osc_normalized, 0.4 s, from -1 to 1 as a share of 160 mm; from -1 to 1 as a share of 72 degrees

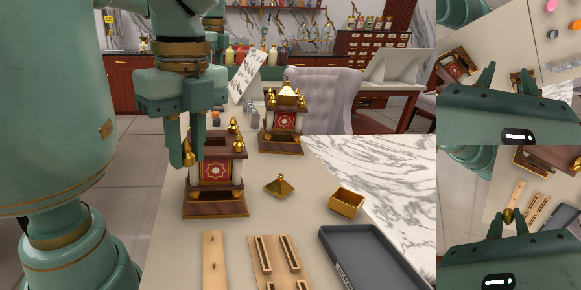R 304 -132 218, 0 0 -100, 83 56 0, 25. L 364 332 250, 0 0 -100, 57 82 0, 54. Base. Camera 325 -437 386, 7 89 -44, 100 -7 2

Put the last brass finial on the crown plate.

[0.007, 0.217, 0.020, 0.003, 0.003, 0.205, 0.66, 0.000, 0.000, 0.000, 0.000, 0.000, 0.000, 0.03, 0.000, 0.000, 0.000]
